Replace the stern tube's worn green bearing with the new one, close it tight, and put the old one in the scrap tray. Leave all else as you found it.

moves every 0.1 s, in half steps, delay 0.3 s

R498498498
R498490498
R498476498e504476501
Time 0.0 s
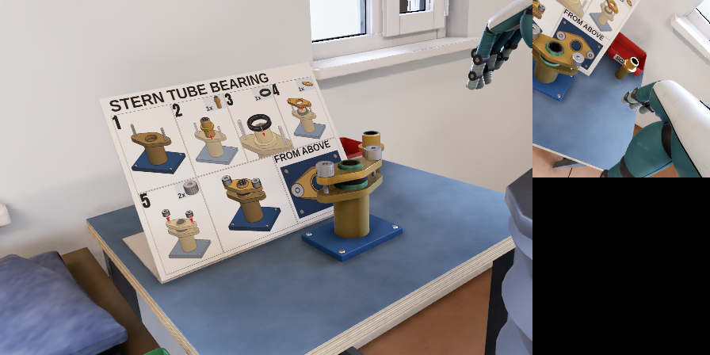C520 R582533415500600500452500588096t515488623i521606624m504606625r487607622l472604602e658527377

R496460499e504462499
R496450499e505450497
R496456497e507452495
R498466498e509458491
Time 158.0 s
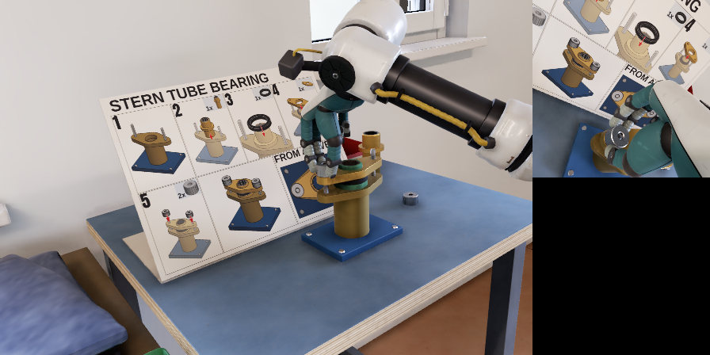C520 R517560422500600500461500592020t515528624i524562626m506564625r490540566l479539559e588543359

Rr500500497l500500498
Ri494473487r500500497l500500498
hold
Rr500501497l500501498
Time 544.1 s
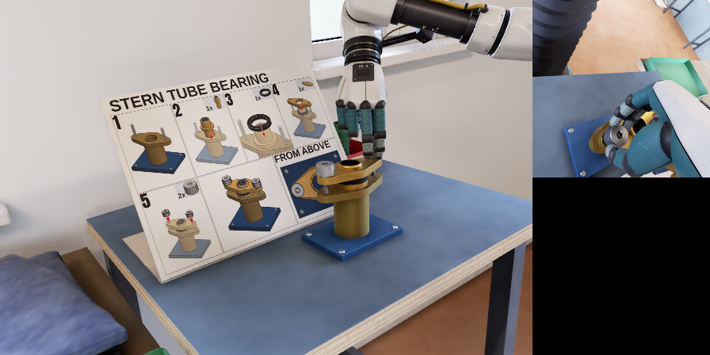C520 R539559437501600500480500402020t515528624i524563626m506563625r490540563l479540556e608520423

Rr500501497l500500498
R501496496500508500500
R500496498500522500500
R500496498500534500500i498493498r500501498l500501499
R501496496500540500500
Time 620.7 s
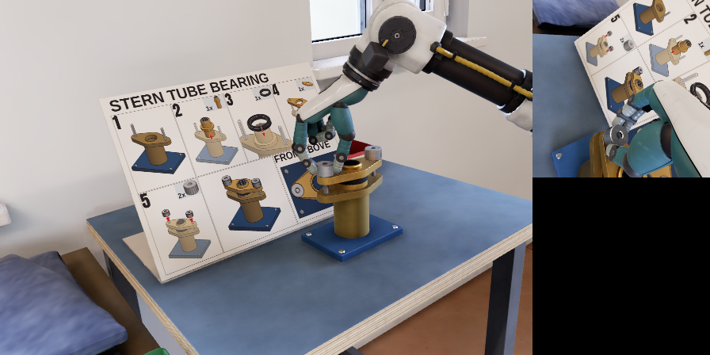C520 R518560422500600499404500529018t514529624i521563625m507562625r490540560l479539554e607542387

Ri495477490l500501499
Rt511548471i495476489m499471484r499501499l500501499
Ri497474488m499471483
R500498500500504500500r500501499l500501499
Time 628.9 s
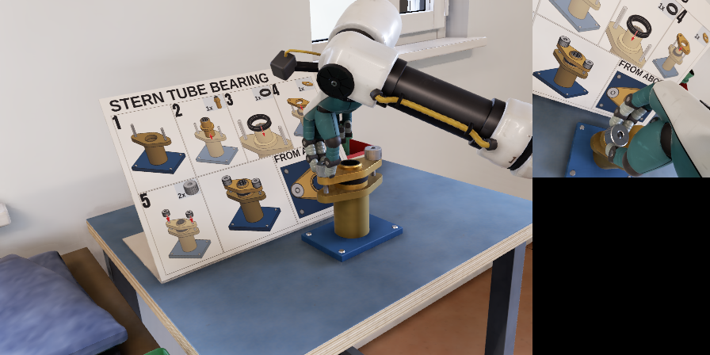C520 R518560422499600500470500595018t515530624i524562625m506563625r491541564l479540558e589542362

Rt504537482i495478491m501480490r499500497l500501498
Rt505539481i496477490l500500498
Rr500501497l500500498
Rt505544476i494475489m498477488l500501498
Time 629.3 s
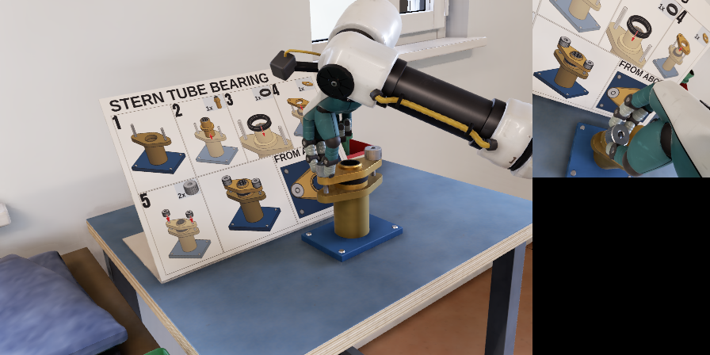C520 R518560422499600500470500595017t515530624i524562626m505563625r490541560l479540555e589542362

R498496498498506500500t506550469i493472486m497473485
R502498498500518500500i494471486r500501499l500501499
R504498499500520500500t508549470
Rr500502499
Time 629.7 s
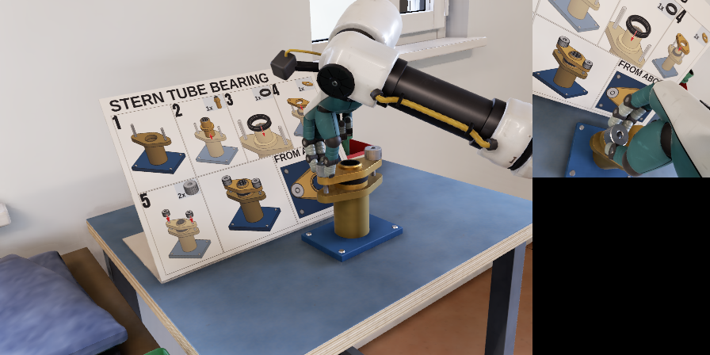C520 R518560422499600500470500595017t516530624i526561626m507563625r490541557l478541552e589542362

hold
hold
R502498498500512500500
R502496498500522500500
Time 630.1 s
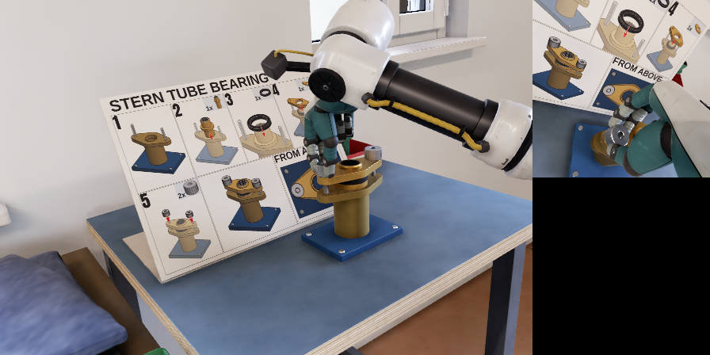C520 R517560422499600500479500598017t514530624i525561626m505562625r490542556l478542551e587542361

R504496499500518500500
Rt511549469
hold
hold
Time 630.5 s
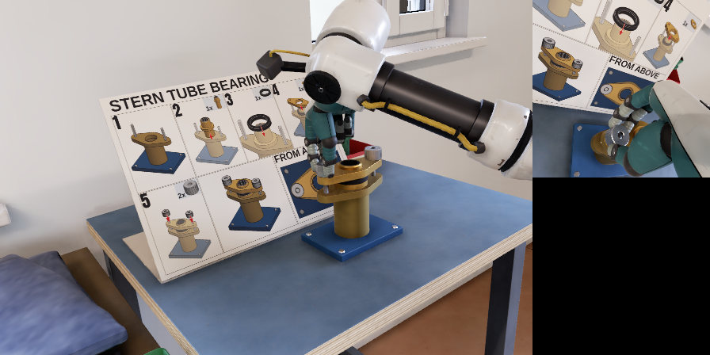C520 R517560422499600500487500599016t512530624i525560625m505563625r490543556l478542551e586541361

R507496497498514500500
R507496497498522498500t513549469m499473484
R507496497500518498500
R509496497
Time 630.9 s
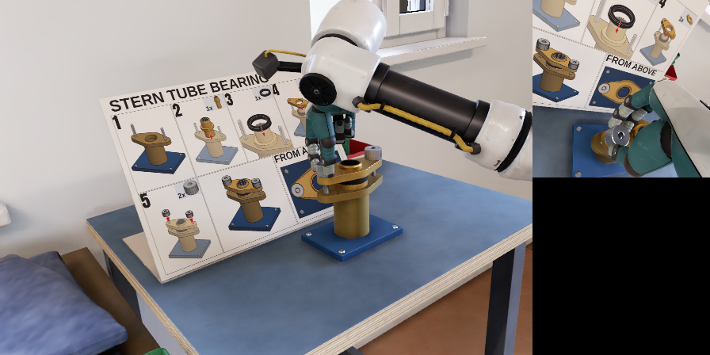C520 R517560422499600500490500599016t512530624i525560625m505563625r490543556l478542551e585541361

hold
Rt515549469
R509496497498504500500
R509496497498514500500
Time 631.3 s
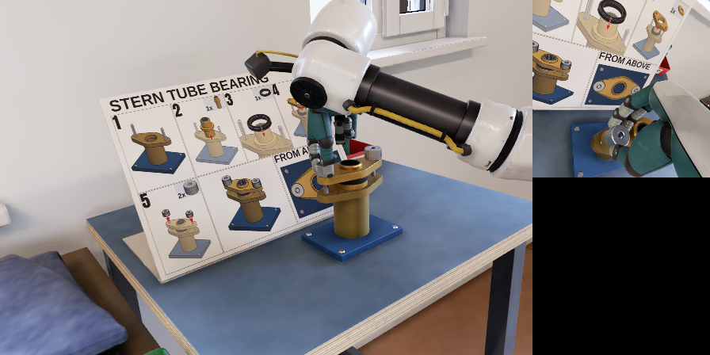C520 R517560422499600500500500600016t510530624i525560625m507563625r490543556l478542551e583540360

R509496497500522498500t516549468i493472485
R509496497500518498500
hold
hold
R509496497500516500500t518549468i492472485m498472483
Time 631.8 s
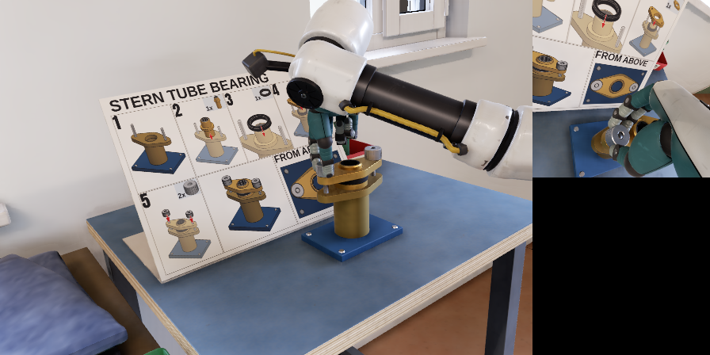C520 R517560422499600500505500600016t510530623i525560625m507564625r490543556l478542551e582540361

R507496497500524500500
R507496497498520498500
R507496497
Rt518549468i492470484m500473484
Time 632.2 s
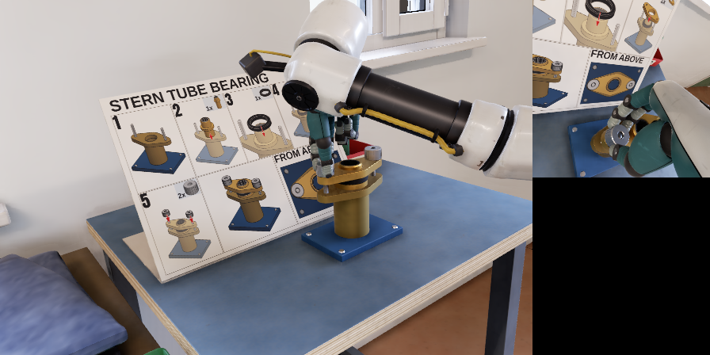C520 R517560422499600500513500599016t511531623i526560625m506563625r490543556l478542551e581539361

hold
R507496497500504500500
R507496497500514500500t519550467
R507496495500524500500
R507496495500520498500
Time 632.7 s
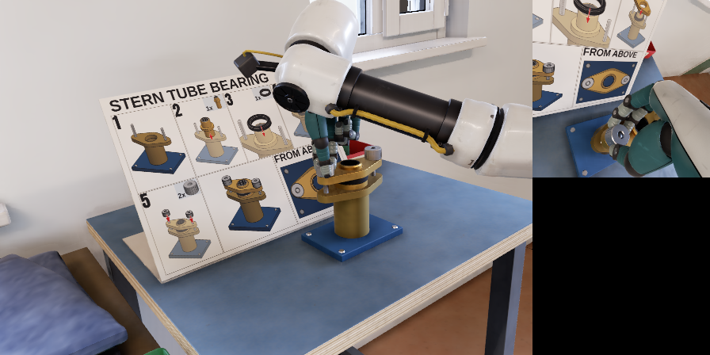C520 R517560422499600500520500598015t511531623i526560625m505563625r490543556l478542551e579539361

hold
hold
R509496495498516500500
R509496495498526500500
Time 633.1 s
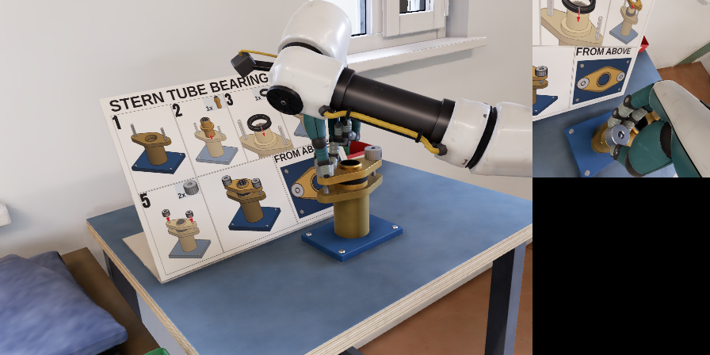C520 R517560422499600501529500596015t509531623i526560625m505563625r490543556l478542551e578538362

R507496495498522498500
Ri493468482
hold
hold
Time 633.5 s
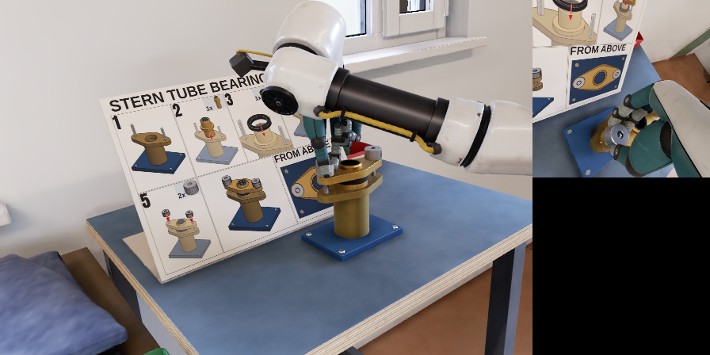C520 R518560422499600500535500594015t509531623i526560625m505562625r490543556l478542551e576537362

R503496496t513528489i496483493m500486493
R498496498t499500500i501499500m500501501
R496496497t499498500i501501500m500504501
Rt499496499i500503499m500506500
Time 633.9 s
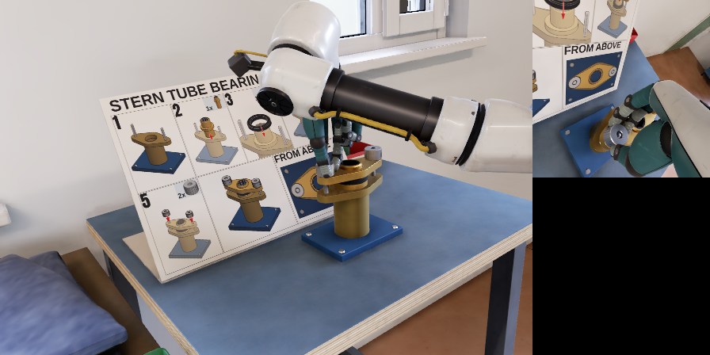C520 R518560422500600500540500592015t509531623i525561626m505561625r490543556l478542551e575537363

R496496497t502491500i500509499m500511500r500499502l500499501
Rt504488501i500513499m501515500r500496504l501498505
R500498498t504492501i498509500m501508500r500499505l500499503
R502498498t503498500i498502500m501502500r500499503l501498503
